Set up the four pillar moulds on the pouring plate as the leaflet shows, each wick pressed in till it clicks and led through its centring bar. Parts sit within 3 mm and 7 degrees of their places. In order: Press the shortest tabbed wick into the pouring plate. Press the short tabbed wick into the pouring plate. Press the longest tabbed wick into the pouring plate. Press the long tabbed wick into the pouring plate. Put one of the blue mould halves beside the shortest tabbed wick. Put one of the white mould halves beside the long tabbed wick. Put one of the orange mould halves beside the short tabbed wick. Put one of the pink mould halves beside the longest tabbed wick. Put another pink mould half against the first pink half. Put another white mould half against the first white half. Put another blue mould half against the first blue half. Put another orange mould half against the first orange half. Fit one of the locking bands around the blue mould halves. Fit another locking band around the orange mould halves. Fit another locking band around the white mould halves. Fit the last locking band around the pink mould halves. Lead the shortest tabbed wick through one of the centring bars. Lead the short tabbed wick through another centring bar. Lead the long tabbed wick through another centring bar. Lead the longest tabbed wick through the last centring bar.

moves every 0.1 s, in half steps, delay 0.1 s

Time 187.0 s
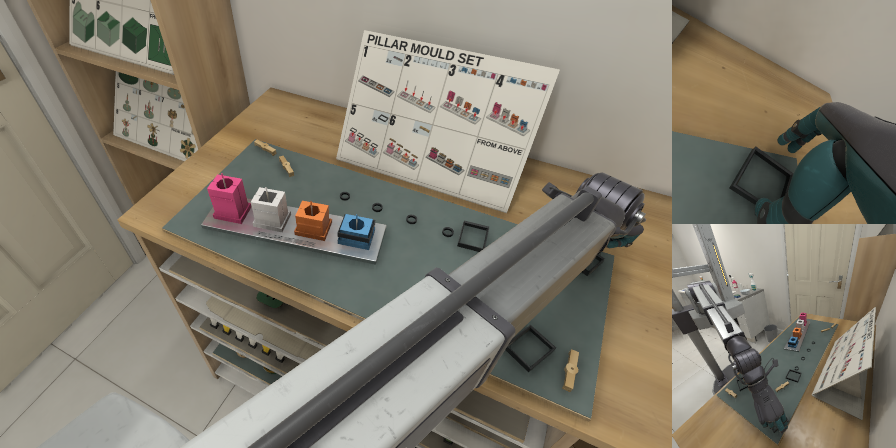C548 R615666386501600501579498561064t515508623i524587623m507587623r492531578l482532570e576614349

R498518492501498498500t500502500i500501500m500498500
R498524492t500506500i500498500m500495500
R499522497t500509500i500494500m500491500
R500516500t500510500i500491500m500490500
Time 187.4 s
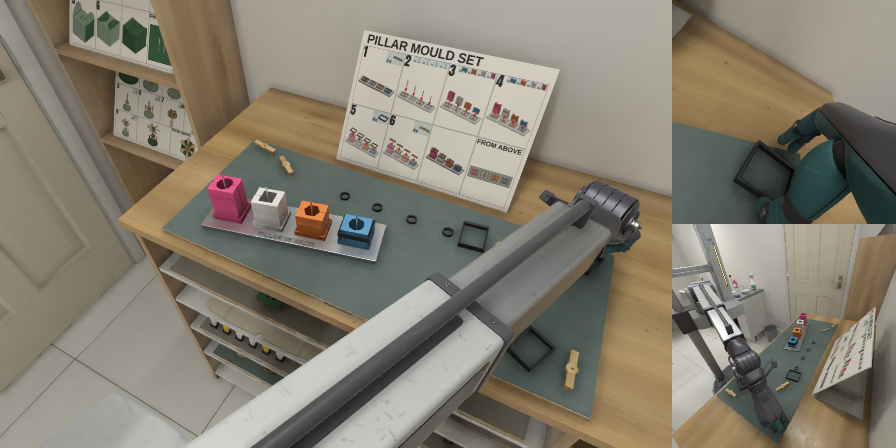C548 R615670385502600502579498561058t515512623i524586623m507583623r492531578l482532570e576618348

R502512501i500491500m500495500
Rt500495500i500502500m500499500
Rt500503499i499502500m499495499r500500498l500500499
Rt501511497i499499500m499492498r500499496l501499497
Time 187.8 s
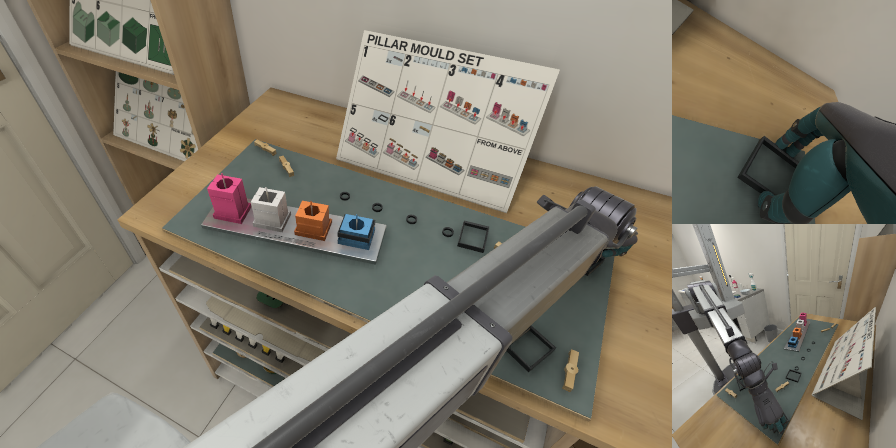C548 R615672385502600502579497561052t515514623i524581623m507579623r492531578l482532570e576619348

Rt501517497i499494500m499490498l502499496
Rm500491498r500499496l502499496
Rt501517496i500493499m500488497r500499496l502500496
Rr500499496l501499496
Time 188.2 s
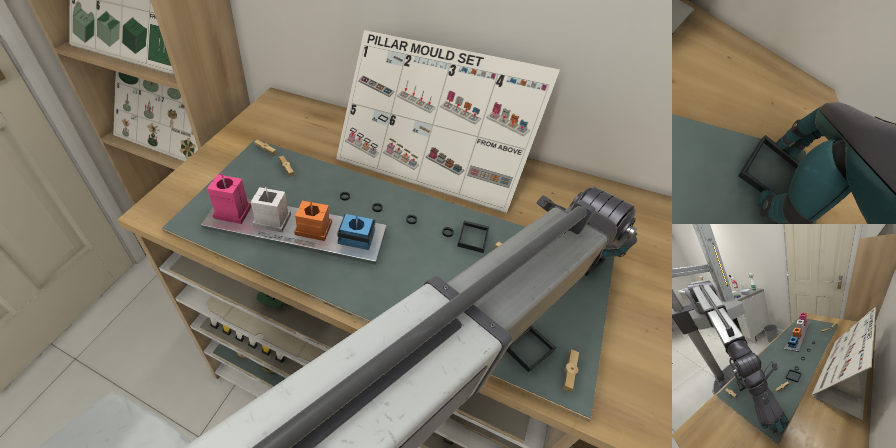C548 R615672385502600502579498561048t515516622i523579623m506578623r492530573l483531565e576619348

Rr500499496l501499496
R500494500i499494500r500499496l501499496
R500484500r500499496
R500472500t500517497r500499496
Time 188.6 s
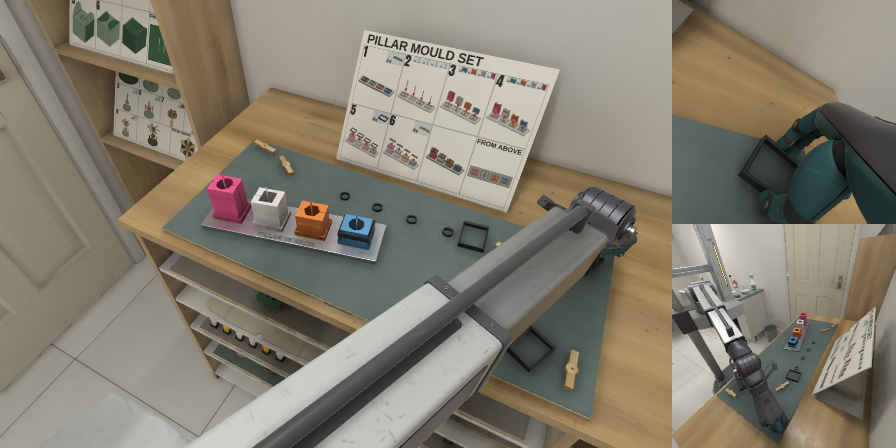C548 R615671385502600502579498561048t516516622i523579623m506578623r492529569l484530560e575618348

R503466499r500499496l500501499
R503468499
R503478499
R500488500r499500497l500501499
